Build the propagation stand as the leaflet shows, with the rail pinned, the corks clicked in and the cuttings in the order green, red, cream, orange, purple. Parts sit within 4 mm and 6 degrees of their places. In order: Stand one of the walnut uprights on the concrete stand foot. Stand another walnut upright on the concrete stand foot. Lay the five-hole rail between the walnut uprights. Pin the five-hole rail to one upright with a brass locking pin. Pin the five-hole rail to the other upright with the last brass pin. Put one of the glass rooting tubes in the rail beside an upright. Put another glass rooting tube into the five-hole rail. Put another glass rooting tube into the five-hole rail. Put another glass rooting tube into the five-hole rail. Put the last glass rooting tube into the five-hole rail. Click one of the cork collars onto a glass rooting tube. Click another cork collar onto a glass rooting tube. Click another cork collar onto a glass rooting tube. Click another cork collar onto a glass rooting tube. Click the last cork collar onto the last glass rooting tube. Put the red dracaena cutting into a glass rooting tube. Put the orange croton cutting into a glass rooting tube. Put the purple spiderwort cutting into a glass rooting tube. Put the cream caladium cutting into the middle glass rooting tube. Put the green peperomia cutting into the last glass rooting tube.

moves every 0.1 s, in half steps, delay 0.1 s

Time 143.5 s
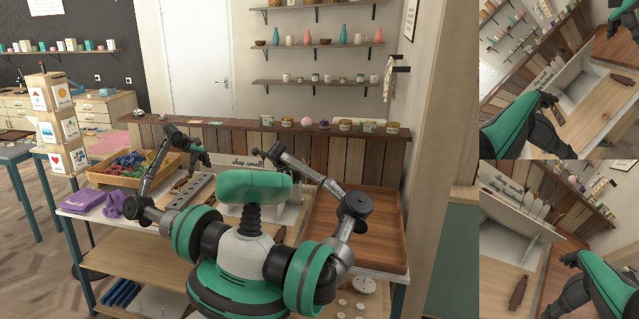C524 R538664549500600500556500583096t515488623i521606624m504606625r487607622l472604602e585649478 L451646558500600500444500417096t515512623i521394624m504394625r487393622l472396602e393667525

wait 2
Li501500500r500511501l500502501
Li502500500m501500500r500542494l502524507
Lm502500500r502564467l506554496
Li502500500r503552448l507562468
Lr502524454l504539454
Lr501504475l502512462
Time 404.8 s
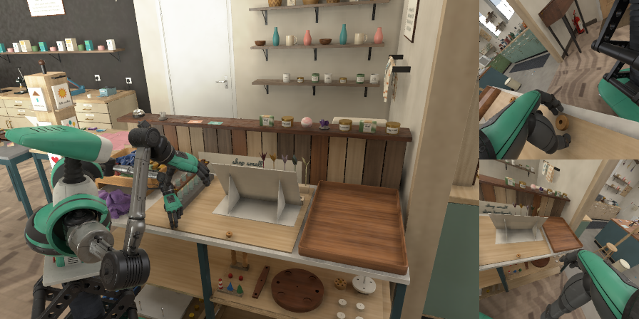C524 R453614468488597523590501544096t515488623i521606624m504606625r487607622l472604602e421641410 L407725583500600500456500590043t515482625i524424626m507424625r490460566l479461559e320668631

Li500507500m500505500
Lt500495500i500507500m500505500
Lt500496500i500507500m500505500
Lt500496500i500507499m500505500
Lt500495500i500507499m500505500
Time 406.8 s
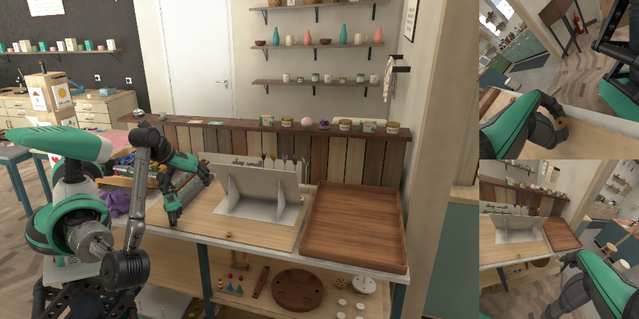C524 R453614469488597523590501544096t515488623i521606624m504606625r487607622l472604602e421641410 L407723583500600500456500590020t515472624i524438625m507436625r490459558l478459552e320667632

L518440512502488499500r499499499
L538432527504480499500e516478506
L548436545503474501500
L549440561500470500500
L542440573498470501500
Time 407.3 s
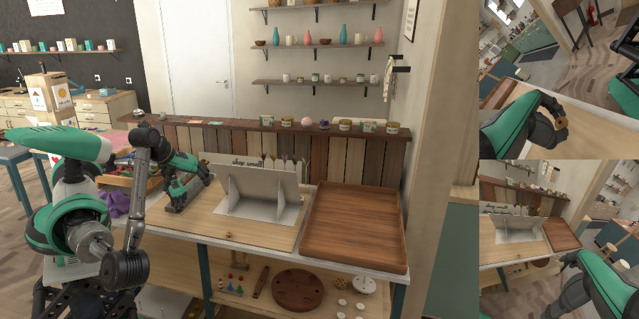C524 R453614468488597523590501544096t515488623i521606624m504606625r487607622l472604602e421641410 L415708591500600502442498581020t515472624i524438625m507436625r490458558l478459552e322663633

L536436582496470501500
L524436585494472502500
L510436585493476505500
L501438587492478506500
L496442590490480507500
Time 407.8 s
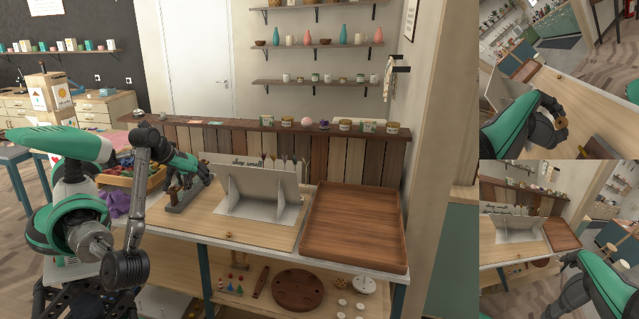C524 R453614468488597523590501544096t515488623i521606624m504606625r487607622l472604602e421641410 L421689616497600495422501562020t515472624i524438625m507436625r490458558l478459552e324658634

L491446593487482509500
L485450595485482510500e511478502
L480464598483482511500t501492498i499505499m499503499r500499499
L478482595485484513500t501491498m499504499l500500499
L485508566488488511500
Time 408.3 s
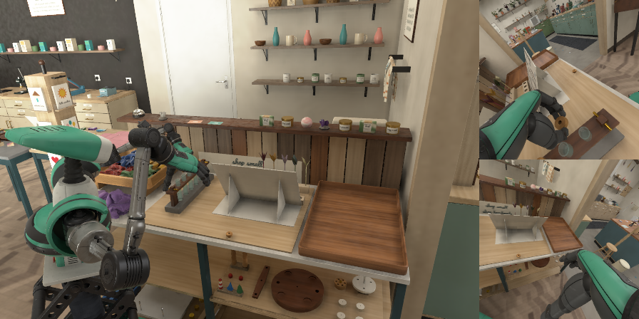C524 R453614468488597523590501544096t515488623i521606624m504606625r487607622l472604602e421641410 L417678642490597479412501548020t515472624i524438626m506436625r490458557l478459552e328654634

L492528534493494507500i499506498r500499499
L496536512
L499534503
L500520500
hold
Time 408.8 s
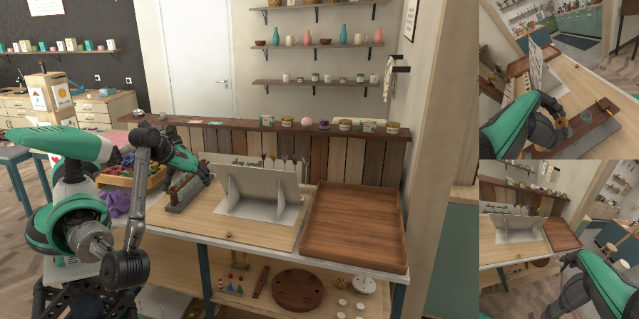C524 R453614468488597523590501544096t515488623i521606624m504606625r487607622l472604602e421641410 L415685646487596476411500545019t515472624i524439625m506437625r490457556l478459551e329656634

hold
hold
L498502501
L498504501502498499500
L498506501
L498508501
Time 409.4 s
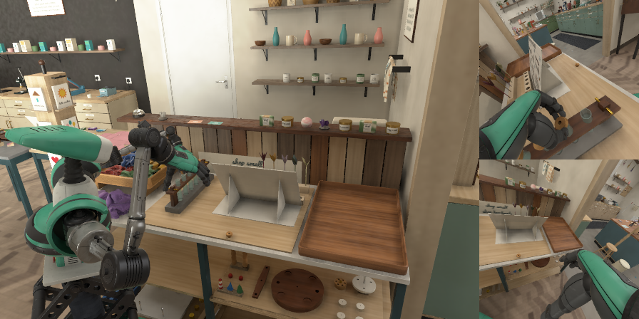C524 R453614469488597523590501544096t515488623i521606624m504606625r487607622l472604602e421641410 L415687646488596476411500545019t515472624i524439625m506437625r490457556l478459551e328656634

L499508503
L501506504503500501500
L502502503504500499500
L501500502507500495500
L501500502510500493500
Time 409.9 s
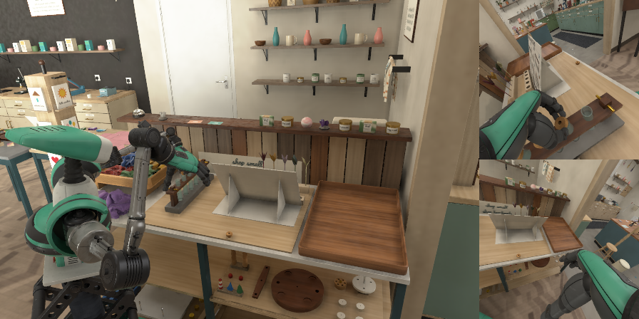C524 R453614469488597523590501544096t515488623i521606624m504606625r487607622l472604602e421641410 L416688647488597479411499545019t515472624i524439625m506437625r490457556l478459551e328657634

L499500498516500492500
L497500492522500490500
L494502492525500488500
L494506492523500487500
L495506493515500490500
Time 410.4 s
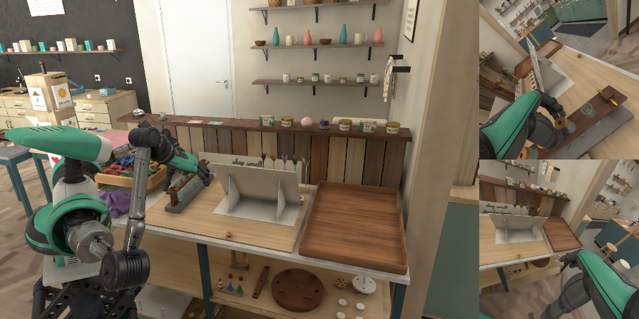C524 R453614468488597523590501544096t515488623i521606624m504606625r487607622l472604602e421641410 L415689647499600499410499544019t515472624i524439625m506437625r490457556l478459551e318655634

L498506497
L499506498
L500508500
hold
hold
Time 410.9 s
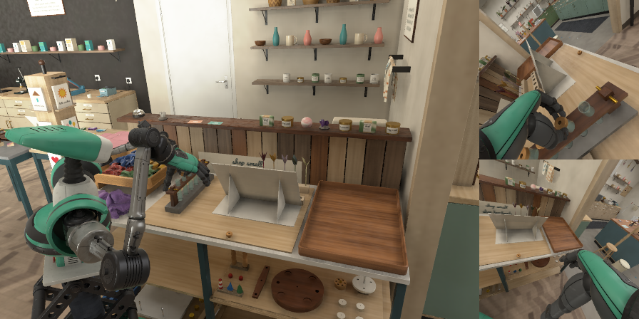C524 R453614468488597523590501544096t515488623i521606624m504606625r487607622l472604602e421641410 L415690646501600501410500544019t515472624i524439625m506437625r490457556l478459551e316655634

hold
Lt500492498i499504499
L500502500t500497499i500502499m500501499
Lt500501500i500499500m500499500
Lt500501500
Lt500502500i500498500m500498500
Lt500502500i500497500m500497500
Lt500504500i500495500m500495500
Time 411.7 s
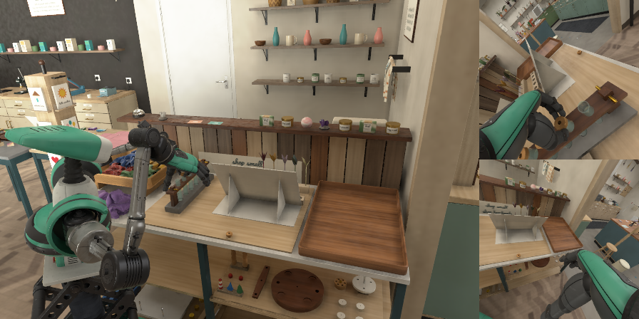C524 R453614468488597523590501544096t515488623i521606624m504606625r487607622l472604602e421641410 L415691646501600501410500545024t515475624i524437625m506435625r490457556l478459551e316655634

Lt500509500i500488500m500490500r500500503l500501504
Li500488500m500491500r500502506l500501503
Lt500505500r500501504l501502506
Li499497500r500503504
Lr500502504l500500503
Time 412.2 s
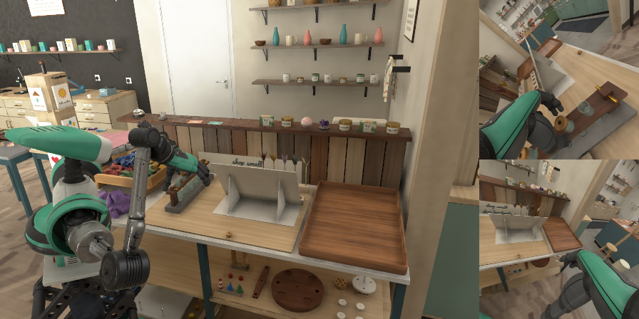C524 R453614468488597523590501544096t515488623i521606624m504606625r487607622l472604602e421641410 L415691646501600501410500545044t514483624i524424625m506424625r490459562l478461557e316655634

Ll500500502
Ll500500502
Lr500499501
Lr500499501
hold
L500498500l501500500
L500480500
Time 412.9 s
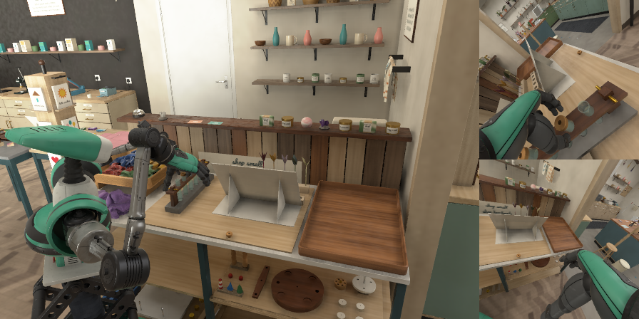C524 R453614468488597523590501544096t515488623i521606624m504606625r487607622l472604602e421641410 L415691646501600501410500545044t515483624i523424625m506424625r490460566l478461559e316655634

L499456498
L509446482499506503500
L521448459497514507500
L534470436496518508500e550498500
L543498417495518506500e549502498
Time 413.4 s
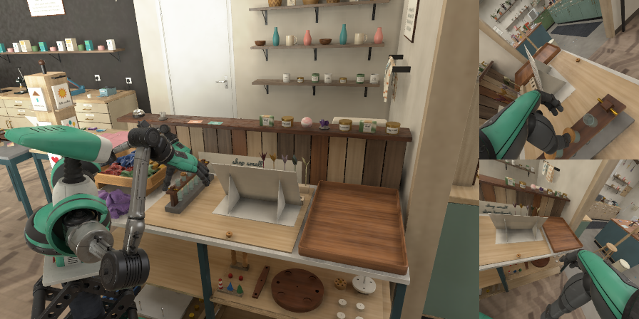C524 R453614468488597523590501544096t515488623i521606624m504606625r487607622l472604602e421641410 L419679638497600500415498552044t515483624i523424625m506424625r490460566l479461559e324654634

L547518410496516505500
L550528410498514504500
L550532413497510502500
L547536412497506502500
L545538414498504501500
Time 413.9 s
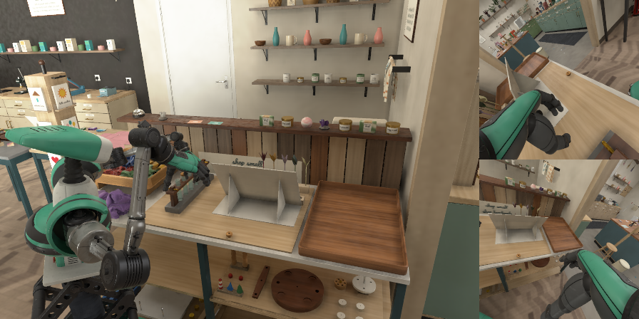C524 R453614469488597523590501544096t515488623i521606624m504606625r487607622l472604602e421641410 L431686616493600497421496561044t515483624i523424625m506424625r490460566l479461559e335657633

L544538415
L546536415e542514484
L550536413501496497500e547512480
L552536414502494496500e550516473
L554538415502494496500e552518470
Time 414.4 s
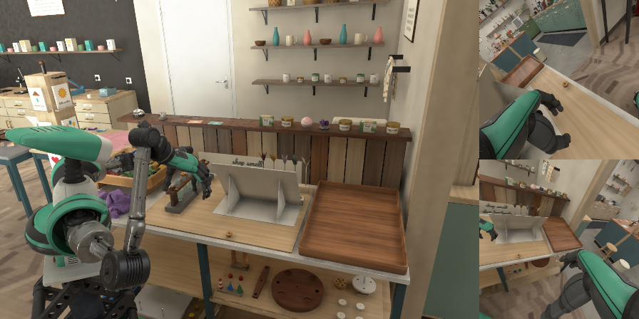C524 R453614469488597523590501544096t515488623i521606624m504606625r487607622l472604602e421641410 L445696592493600497421496561044t515483624i523424625m506424625r490460566l479461559e348662628

L557538420502490496500e554516466
L561536422501488494500e555516463
L562532424503488493500e556512457
L565532424503486493500e558510451
L568530429503486493500
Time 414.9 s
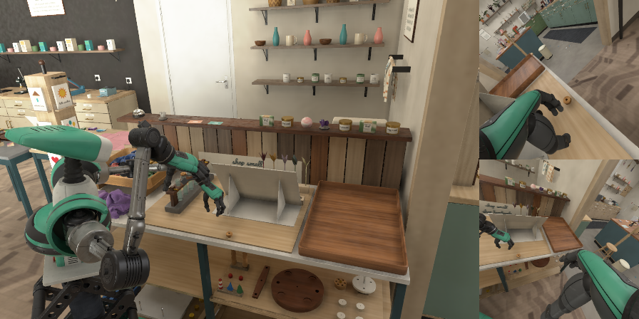C524 R453614469488597523590501544096t515488623i521606624m504606625r487607622l472604602e421641410 L463707569497600499415498552044t515483624i523424625m506424625r490460566l479461559e367667615

L569532434504488495500
L558532451502492496500
L543530471
L523522487
L508508497
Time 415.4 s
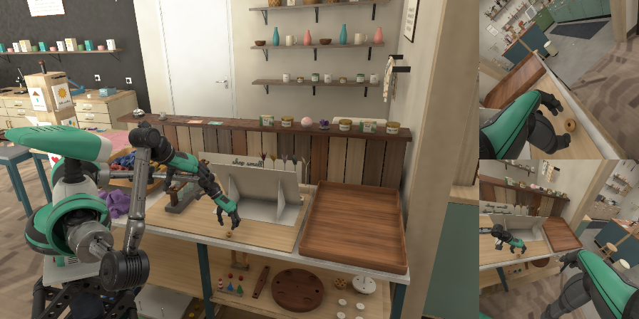C524 R453614468488597523590501544096t515488623i521606624m504606625r487607622l472604602e421641410 L476715557499600500412499547044t515483624i523424625m506424625r490460566l479461559e378668602

L501500502
hold
hold
L501512502
L499528503
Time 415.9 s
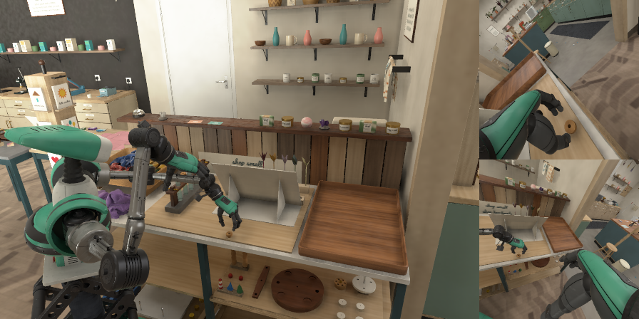C524 R453614468488597523590501544096t515488623i521606624m504606625r487607622l472604602e421641410 L477716557500600500412500547044t515483624i523424625m506424625r490460566l479461559e378669601

L498534501502500499500
L498530501
L498528501
L498526501
L500516500
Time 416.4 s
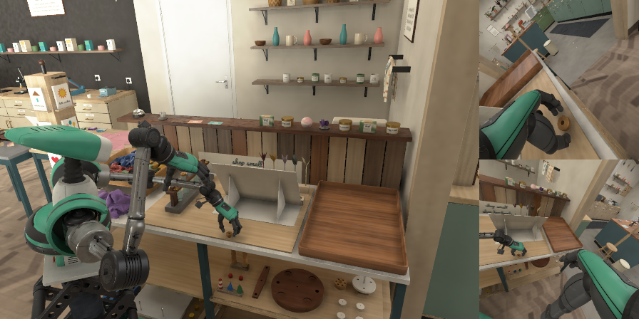C524 R453614468488597523590501544096t515488623i521606624m504606625r487607622l472604602e421641410 L477724558500600501412499547044t515483624i523424625m506424625r490460566l479461559e378672600

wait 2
Lt500498500i500501500m500501500
Lt500495500i500505500m500504500
hold
Lt500495500i500505500m500504500
Lt500496500i500505500m500504500
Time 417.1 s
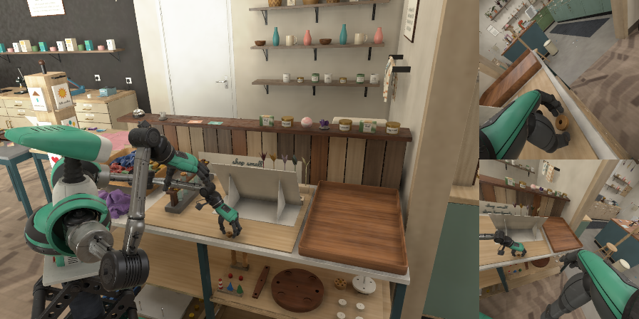C524 R453614468488597523590501544096t515488623i521606624m504606625r487607622l472604602e421641410 L477725557500600501412500547037t515479624i523428625m506427625r490460566l479461559e377673600

Lt500496500i500505500m500504500
Lt500496500i500505500m500504500
Lt500496500i500505500m500504500
Lt500496500i500505500m501504500
Lt500501500i501500500m501504500
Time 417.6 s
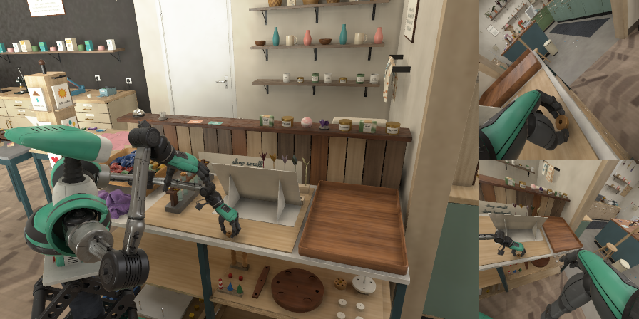C524 R453614468488597523590501544096t515488623i521606624m504606625r487607622l472604602e421641410 L477725557500600501412500547025t515474625i524434626m506434625r490460566l479461559e377673600

Li500499500m500504501
Lt501497499i500503499m499500500
Lt501491498i499505499m500501499r500500499l500500499
Lr500500497l500500497
hold
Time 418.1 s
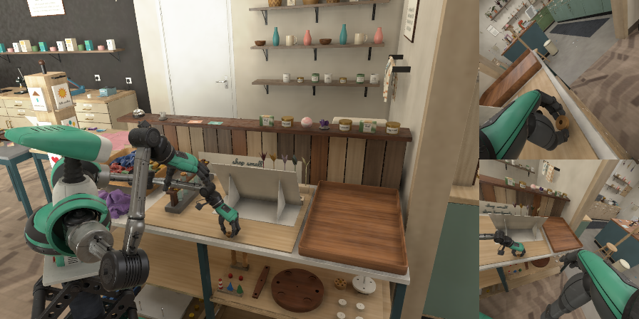C524 R453614468488597523590501544096t515488623i521606624m504606625r487607622l472604602e421641410 L477725557500600501412500547023t515474624i524436625m506436625r490460566l479461559e377673600

Lt501493499i499505499m500502499r500500497
Lt501493499r500500497l501499498
Lm499503499l501499498
Lr500500497l501499498
Lt501493498r500499497l500500498
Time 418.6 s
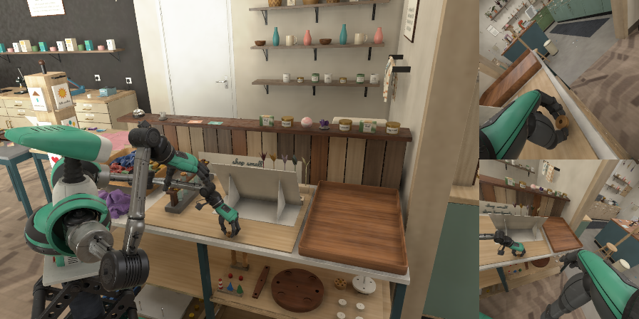C524 R453614468488597523590501544096t515488623i521606624m504606625r487607622l472604602e421641410 L477725557500600501412500547021t515472624i524436626m506436625r490460561l479460555e377673600

Lt501492498i500506498l500500498
Lr500499498l500500498
L500498500m500503499r500499498l500499498
L499482503499500498500
L499460506
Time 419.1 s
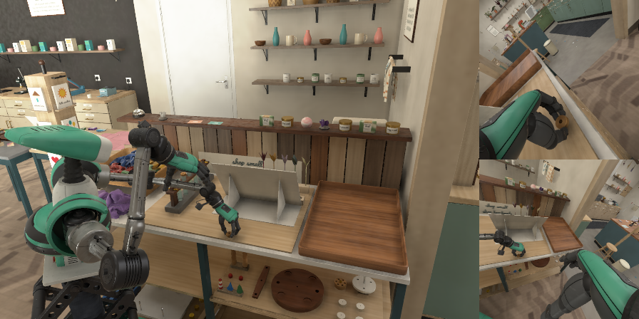C524 R453614468488597523590501544096t515488623i521606624m504606625r487607622l472604602e421641410 L477725557500600501412500547019t515471624i525437625m506437624r490459557l478459552e377673600

L481450525500500493500t501492498r499499499e478484542
L459452547498502487500e448490569
L442460568497504485500t501491498i498506499e424498581
L432468578497506485500r500499499e412500577
L427472581497508488500l500500499e406496569
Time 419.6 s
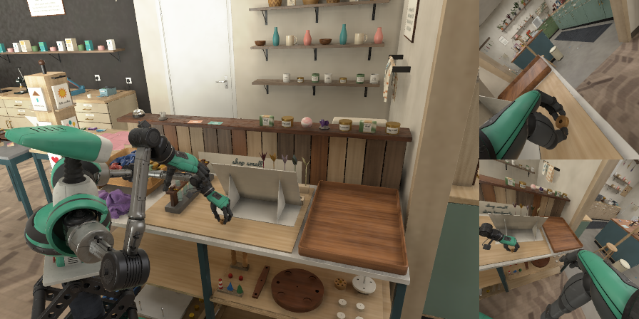C524 R453614468488596523590501544096t515488623i521606624m504606625r487607622l472604602e421641410 L468713569511599500413509548018t515470624i524437625m506437624r490458556l478459551e367671613

L426472579496508491500
L428472578495508496500
L426470579494508499500
L429466580493508505500
L431462581492508510500
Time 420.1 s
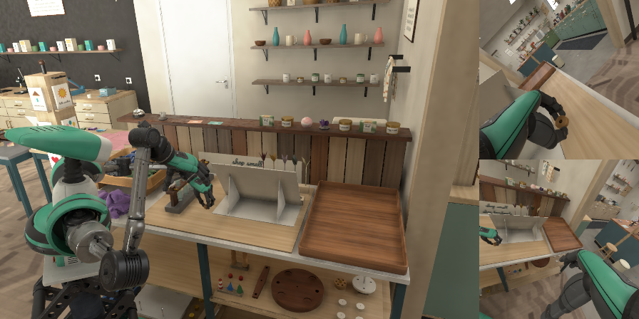C524 R453614468488596523590501544096t515488623i521606624m504606625r487607622l472604602e421641410 L448705590517598495417517554018t515470624i523437626m506437624r490457556l478459551e342668628

L434458577490510514500
L435454576490510517500
L438450576489508520500
L441448574490508521500e484468508
L441446574491508523500
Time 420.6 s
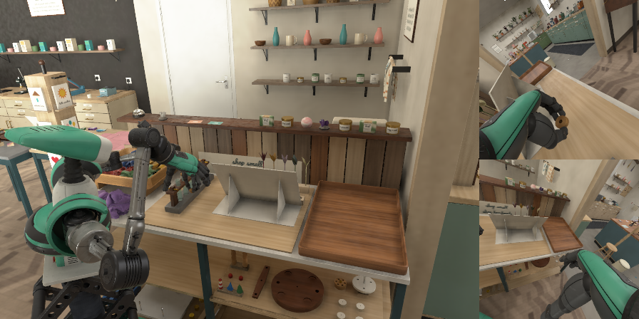C524 R453614468488596523590501544096t515488623i521606624m504606625r487607622l472604602e421641410 L430693610503599486420511559018t515470624i523437626m506437624r490457556l478459551e329662633

L441444577491506523500
L439448578491504523500
L440454575494504519500
L453480559496504512500
L469508536
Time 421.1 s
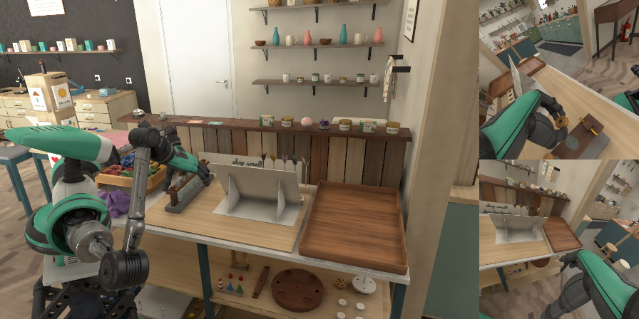C524 R453614469488597523590501544096t515488623i521606624m504606625r487607622l472604602e421641409 L413680630485597479422501562018t515470624i523437626m506437624r490457556l478459551e326655634

L484524518499500503500
L495532506
L500524500
hold
Lt500492498
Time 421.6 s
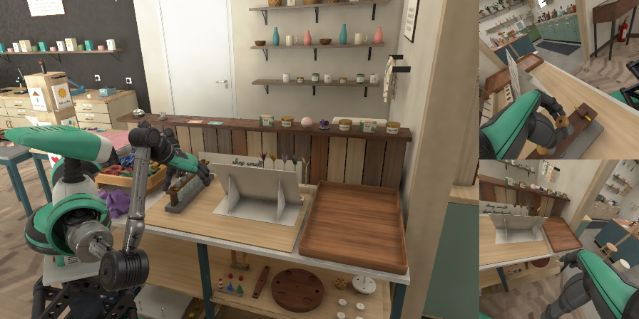C524 R453614469488597523590501544096t515488623i521606624m504606625r487607622l472604602e421641410 L410686633483596479422500562018t515470624i523437626m506437624r490457556l478459551e324656634

hold
hold
L499504498
L497508499502500499500
L497510499
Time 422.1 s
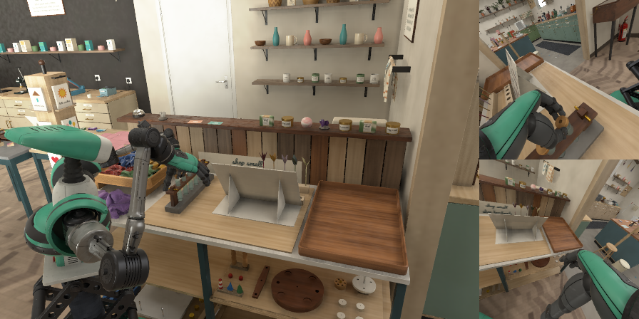C524 R453614468488597523590501544096t515488623i521606624m504606625r487607622l472604602e421641410 L410686633483596479422500562018t514470624i523437626m506437624r490457556l478459551e324656634

L497510499
L500508500
L501504502502500499500
L502502503505500497500
L502500503508500494500i499507498m500502500
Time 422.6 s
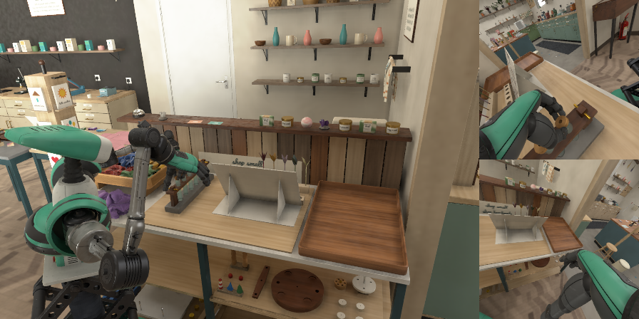C524 R453614469488597523590501544096t515488623i521606624m504606625r487607622l472604602e421641410 L410688633484597481422500562018t514470624i523437626m506437624r490457556l478459551e323657634

L500500500512502492500
L498502497515500487500
L495504493518500483500
L493504493519500482500
L493504493519500485500
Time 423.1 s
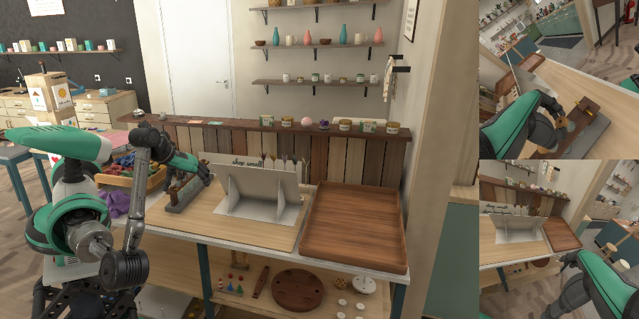C524 R453614468488597523590501544096t515488623i521606624m504606625r487607622l472604602e421641410 L410689633497600496422500562018t513470624i524438626m506437625r490457556l478459551e315655634

L495504493512500489500
L498506497t502493499
L500508500500500500500
L500508500
hold
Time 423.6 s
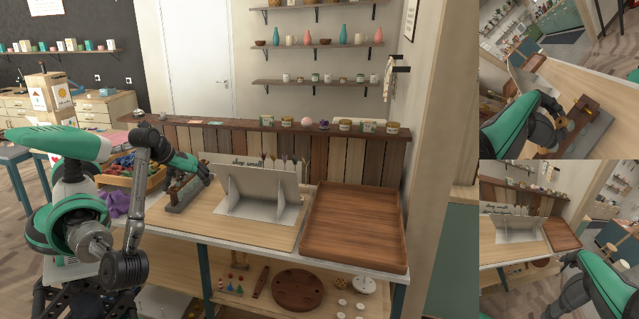C524 R453614468488597523590501544096t515488623i521606624m504606625r487607622l472604602e421641410 L409690633501600502422500562018t514470624i523438625m506437625r490457556l478459551e311654634

hold
L500500500500500500500
hold
Lt503491498i499505498
hold
hold
